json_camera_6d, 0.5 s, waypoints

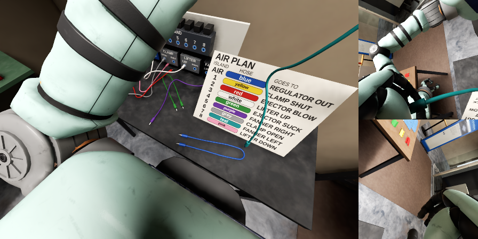R 473 96 231, -25 62 75, 50 74 -44, 12, tips 15 22 90, 14 57 92, 5 37 62. L 303 -174 68, 35 20 91, -31 -89 32, 2, tips 12 -28 90, 16 -47 91, 6 -38 53. Base. Head 30 56. Camera 535, -5 -49 -87
{"right": {"position": [0.473, 0.096, 0.231], "rotation": [0.827, -0.265, 0.496, 0.504, 0.740, -0.445], "gripper": 0.012, "thumb": [0.015, 0.022, 0.090], "index": [0.014, 0.057, 0.092], "middle": [0.005, 0.037, 0.062]}, "left": {"position": [0.303, -0.174, 0.068], "rotation": [-0.883, 0.397, 0.249, -0.313, -0.895, 0.319], "gripper": 0.002, "thumb": [0.012, -0.028, 0.090], "index": [0.016, -0.047, 0.091], "middle": [0.006, -0.038, 0.053]}, "base": [0.000, 0.000, 0.000], "head": [0.522, 0.977]}

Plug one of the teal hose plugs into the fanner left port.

{"right": {"position": [0.473, 0.096, 0.231], "rotation": [0.827, -0.265, 0.496, 0.504, 0.740, -0.446], "gripper": 0.012, "thumb": [0.014, 0.022, 0.091], "index": [0.014, 0.058, 0.091], "middle": [0.005, 0.037, 0.062]}, "left": {"position": [0.303, -0.174, 0.068], "rotation": [-0.884, 0.395, 0.250, -0.309, -0.895, 0.321], "gripper": 0.000, "thumb": [0.016, -0.044, 0.081], "index": [0.019, -0.033, 0.082], "middle": [0.006, -0.038, 0.053]}, "base": [0.000, 0.000, 0.000], "head": [0.522, 0.977]}
